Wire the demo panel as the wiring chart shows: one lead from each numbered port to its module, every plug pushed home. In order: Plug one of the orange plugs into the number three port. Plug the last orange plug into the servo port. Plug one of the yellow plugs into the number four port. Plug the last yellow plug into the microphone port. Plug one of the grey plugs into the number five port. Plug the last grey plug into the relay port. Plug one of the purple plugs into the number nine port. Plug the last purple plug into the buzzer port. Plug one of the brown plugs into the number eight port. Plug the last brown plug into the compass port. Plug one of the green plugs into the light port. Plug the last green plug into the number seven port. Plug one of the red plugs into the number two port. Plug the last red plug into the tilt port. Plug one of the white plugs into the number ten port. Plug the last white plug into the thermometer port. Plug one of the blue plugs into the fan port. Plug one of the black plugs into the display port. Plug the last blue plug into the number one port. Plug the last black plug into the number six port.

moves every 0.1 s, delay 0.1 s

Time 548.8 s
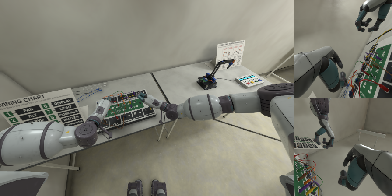C551 R483634362430533563448416487006t524539633i526577635m509554593e627575309 L431634346475573564471557423005t524460633i526423635m509446593e333570256 E500551

L483494509501503489500
L483494509501503489500
L483495509502503489500
L481495511502503489500
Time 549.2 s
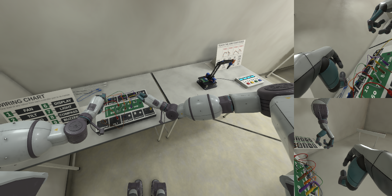C551 R483634362430533563448416487006t524539633i526577635m509554593e627575309 L424632350489575566477562425005t524460633i526423635m509446593e329562248 E500551

L480494512502503489500
L479494512503504489500
L477493513503504489500
L474493515502504490500
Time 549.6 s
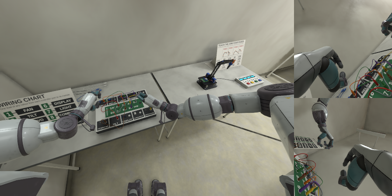C551 R483634362430533563448416487006t524539633i526577635m509554593e627575309 L417629354504573568484568429005t524460633i526423635m509446593e327555240 E500551

L471491517502503493500
L476493514
L488496507
L497499501500500499500
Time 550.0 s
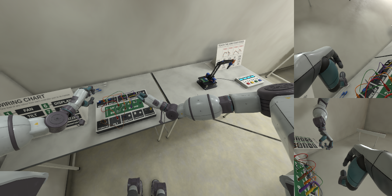C551 R483634362430533563448416487006t524539633i526577635m509554593e627575309 L407626361512571570487571430005t524460633i526423635m509446593e326550235 E500551

hold
L500500500
hold
B500499500
B502495500
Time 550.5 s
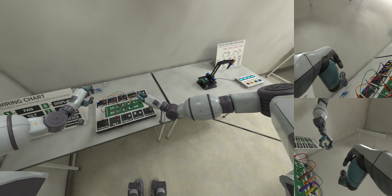C551 R483634362430533563448416487006t524539633i526577635m509554593e627575309 L407626361513571570487571430005t524460633i526423635m509446593e326549235 E500551

B504489500
B505482500
B507477500
B509472501
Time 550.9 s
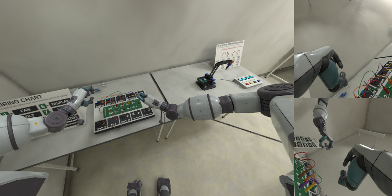C551 R483634362430534564447416487006t524539633i526577635m509554593e627575308 L407626361513571570488571430005t524460633i526423635m509446593e325549234 E500551

B510469501
B510465501
B511463500
B512462500
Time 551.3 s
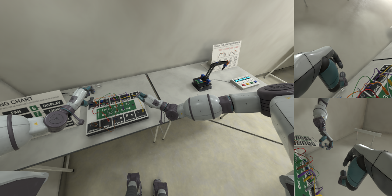C551 R483634362430534563448416487006t524539633i526577635m509554593e626575308 L407626361513571570488571430005t524460633i526423635m509446593e324549234 E500551

B512462500
B512463501
B511465501
B510468501
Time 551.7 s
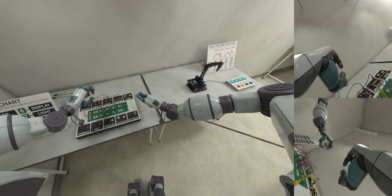C551 R483634362430533563448416487006t524539633i526577635m509554593e625575308 L407626361513571570487571430005t524460633i526423635m509446593e323549234 E500551

B509472500
B507476500
B506481500
B504487501
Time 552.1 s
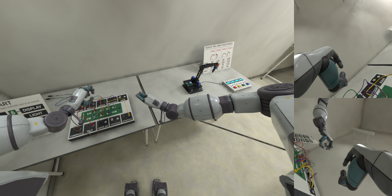C551 R482634362430533563448416487006t524539633i526577635m509554593e626575308 L407626361513571569487571430005t524460633i526423635m509446593e324549234 E500551

B502493500
hold
hold
hold
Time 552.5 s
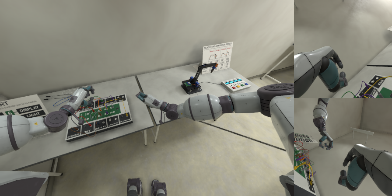C551 R483634362430533563448416487006t524539633i526577635m509554593e627575308 L407626361513571570487571430005t524460633i526423635m509446593e325549235 E500551

hold
hold
L486502514497499499500t500502500i500498500
L471505528494497497500t500503500
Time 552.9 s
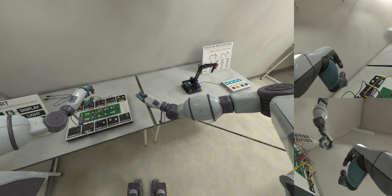C551 R483634362430533563448416487006t524539633i526577635m509554593e627575308 L407626361513571569488570430005t524460633i526423635m509446593e325549235 E500551

L461506537492495495500
L461507537491495495500
L463505536490494495500
L465505534490493495500
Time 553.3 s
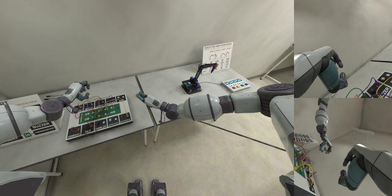C551 R483634362430534563448416487006t524539633i526577635m509554593e627575308 L392629375514578561496562422009t524463633i526421635m509446593e326550237 E500551

L467504532490493495500
L468505530490493495500
L470505529490493496500
L471505528490492496500
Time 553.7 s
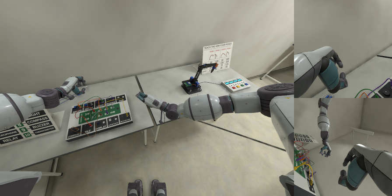C551 R483634362430534564448416487006t524539633i526577635m509554593e627575309 L379632388515585551508550414009t524463633i526421635m509446593e327552243 E500551

L472505528490492496500
L472505527491492496500e505498524
L473505527491492497500
L472504527491491498500
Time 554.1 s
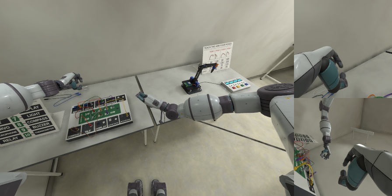C551 R483634362430534564448416487006t524539633i526577635m509554593e627575309 L367635399515590540520537409009t524463633i526421635m509446593e329553251 E500551

L473507527490491497500
L472508527490491497500
L471508527491491498500
L470509528491491499500
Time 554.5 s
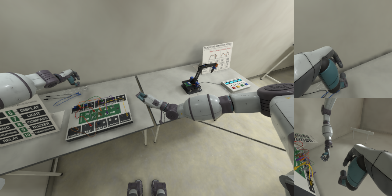C551 R483634362430534564448416487006t524539633i526577635m509554593e627575309 L356637410515594529532523408009t524463633i526421635m509446593e332552263 E500551

L470511529491491499500
L470514530491491499500e519501541
L470521529491490500500
L471528527492490500500
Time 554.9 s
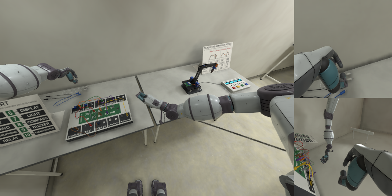C551 R483634362430534564448416487006t524539633i526577635m509554593e627575309 L343643421515597518544510411009t524463633i526421635m509446593e338552278 E500551

L479539520492491500500
L486547512493492501500
L494546505496495502500e522521525
L498538501498497502500
